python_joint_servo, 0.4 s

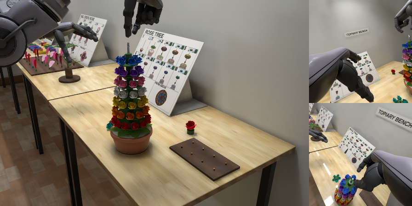R joints 18 0 115 27 -103 -7, 498 -178 351, -15 22 -96, 90 44 -4, 13, tips 15 27 125, 22 66 125, 5 43 74, -11 40 66, -27 38 60. L joints -15 -7 117 43 -41 -30, 462 115 257, 45 -49 -75, -82 11 -56, 96, tips 15 12 123, 26 -105 124, 5 -106 125, -16 -106 122, -40 -102 103. Torso joints 587. Base. Camera 113 -833 468, 52 76 -39, 82 -57 0
right.servo_j([0.310, 0.001, 2.013, 0.469, -1.806, -0.129])
right.gripper.move(0.013)
right.move_thumb(0.015, 0.027, 0.125)
right.move_index(0.022, 0.066, 0.125)
right.move_middle(0.005, 0.043, 0.074)
right.move_ring(-0.011, 0.040, 0.066)
right.move_little(-0.027, 0.038, 0.060)
left.servo_j([-0.268, -0.125, 2.046, 0.756, -0.717, -0.521])
left.gripper.move(0.096)
left.move_thumb(0.015, 0.012, 0.123)
left.move_index(0.026, -0.105, 0.124)
left.move_middle(0.005, -0.106, 0.125)
left.move_ring(-0.016, -0.106, 0.122)
left.move_little(-0.040, -0.102, 0.103)
torso.move(0.587)
base.move(0.000, 0.000, 0.000)

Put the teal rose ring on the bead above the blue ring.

right.servo_j([0.309, -0.001, 2.012, 0.468, -1.806, -0.129])
right.gripper.move(0.012)
right.move_index(0.022, 0.066, 0.126)
left.servo_j([-0.268, -0.123, 2.047, 0.757, -0.717, -0.520])
base.move(0.003, 0.044, 0.000)
